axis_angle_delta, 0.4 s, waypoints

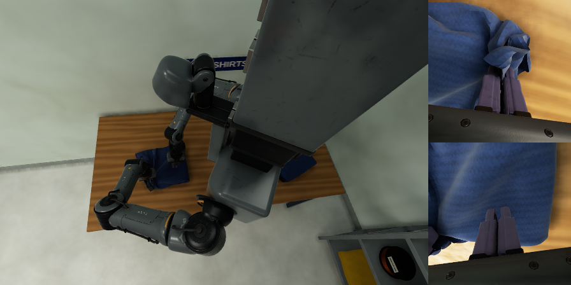R 350 -64 87, 8 19 -98, -80 -58 -18, 6. L 450 60 67, 6 -9 -99, 80 59 -1, 8. Base. Camera 55 273 1271, 10 -44 -89, -93 -37 8

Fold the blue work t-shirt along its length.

right position: -1.2 1.0 -2.8; rotation: -1.00 -0.10 0.03 0.1; gripper: 0.9
left position: 0.0 0.0 0.0; gripper: 0.7
base: 0.0 0.0 0.0
